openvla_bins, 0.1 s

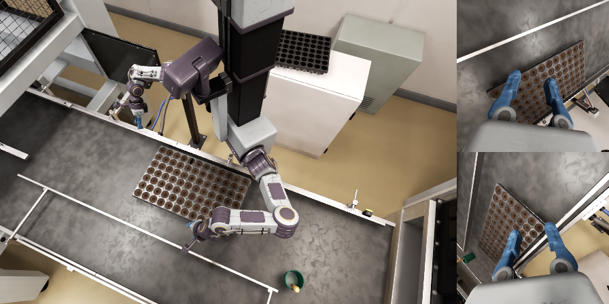R -429 -137 1240, -12 79 60, -47 -57 67, 38. L -140 313 1022, -45 28 85, -47 -88 4, 38. Base. Camera 1266, 0 -44 -90

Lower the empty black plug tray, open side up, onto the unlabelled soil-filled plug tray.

128 128 128 128 128 128 135 128 128 128 128 128 128 136 122 123 116
